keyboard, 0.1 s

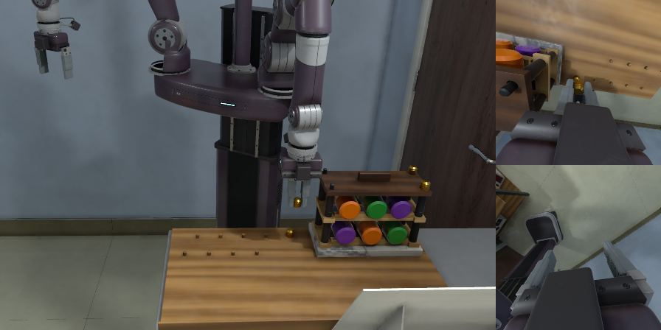R -586 435 1493, 0 100 0, -89 0 46, 94. L 144 604 1034, 0 100 0, -100 0 -6, 21. Base. Camera 752, 2 44 90, 100 -4 0

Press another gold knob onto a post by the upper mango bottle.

L> d1 r8 x21
